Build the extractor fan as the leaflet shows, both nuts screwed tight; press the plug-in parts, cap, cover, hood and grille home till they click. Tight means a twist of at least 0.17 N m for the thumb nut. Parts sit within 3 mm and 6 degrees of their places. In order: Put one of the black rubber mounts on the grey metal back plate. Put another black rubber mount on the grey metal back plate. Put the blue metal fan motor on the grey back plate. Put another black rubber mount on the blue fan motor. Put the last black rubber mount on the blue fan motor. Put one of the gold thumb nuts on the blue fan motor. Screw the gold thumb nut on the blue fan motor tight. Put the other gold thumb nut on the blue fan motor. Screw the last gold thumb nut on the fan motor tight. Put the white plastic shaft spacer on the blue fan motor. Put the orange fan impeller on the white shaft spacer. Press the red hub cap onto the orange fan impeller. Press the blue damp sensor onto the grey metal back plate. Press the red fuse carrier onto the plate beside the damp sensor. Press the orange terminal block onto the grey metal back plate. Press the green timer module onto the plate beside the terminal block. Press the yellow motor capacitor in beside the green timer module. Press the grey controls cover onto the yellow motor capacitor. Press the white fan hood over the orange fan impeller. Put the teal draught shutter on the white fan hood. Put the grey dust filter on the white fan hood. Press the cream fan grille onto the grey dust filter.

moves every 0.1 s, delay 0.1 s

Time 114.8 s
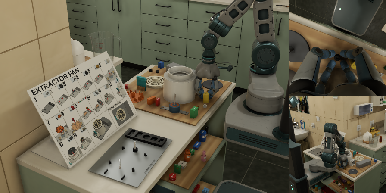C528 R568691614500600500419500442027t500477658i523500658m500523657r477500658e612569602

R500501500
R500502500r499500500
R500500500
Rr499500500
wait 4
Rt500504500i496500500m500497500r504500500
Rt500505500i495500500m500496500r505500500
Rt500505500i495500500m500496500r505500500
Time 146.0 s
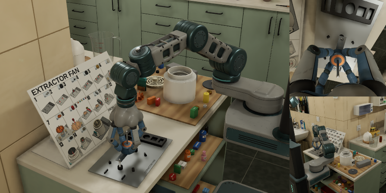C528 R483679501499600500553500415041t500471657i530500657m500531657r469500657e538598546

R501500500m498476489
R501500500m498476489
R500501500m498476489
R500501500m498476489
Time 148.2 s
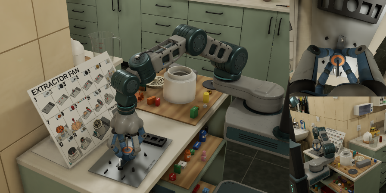C528 R483686501499600500553500415041t500471657i529500657m500531657r469500657e538602546

Ri477499489m497476488
Ri477499489m497476488
Ri477499489m497476488
Ri477499489m497476488
R500500500t500508497i487500495m498486494r513500495
Rt500501500i499500500m500499500r501500500
Rt500498500i502500500m500502500r498500500
Rt500496500i504500500m500504500r496500500
Rt500496500i504500500m500504500r496500500
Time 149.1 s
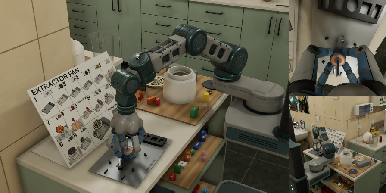C528 R483685501499600500553500415045t500469657i532500657m500533657r467500657e538601546

Rt500497500
Rt500497500i503500500m500501500r498500500
Ri503500500m500501500
Rt500498500r499500500
Rr499500500
hold
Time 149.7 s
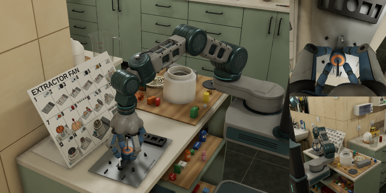C528 R483686501499600500553500415055t500463657i537500657m500537657r463500657e538601546

Rm500501500
hold
R500497500
R500492501
R501488501
R501486500500500499500
R501482500
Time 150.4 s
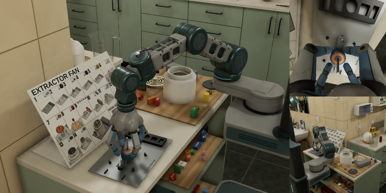C528 R483683502499600499553500415055t500463657i537500657m500538657r463500657e538600546

R500474500
R500468501
R500467501
R501474501
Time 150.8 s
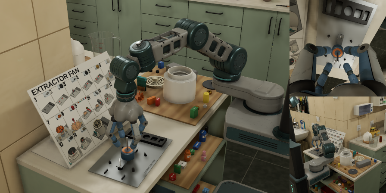C528 R484672502500600499553499415056t500463657i537500657m500538657r463500657e539596547

R501486500
hold
hold
hold
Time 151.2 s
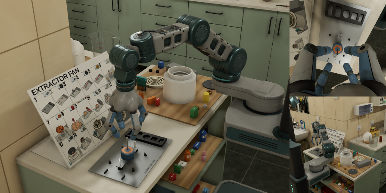C528 R484665502500600499553499415056t500463657i537500657m500538657r463500657e540594548

R507496515t500510500i489500500m500490500r511500500
R514493530t500511500i488500500m500489500r512500500
R518490538t500511500i489500500m500489500r511500500
R518491537t500502500i495500499m500496499r505500499
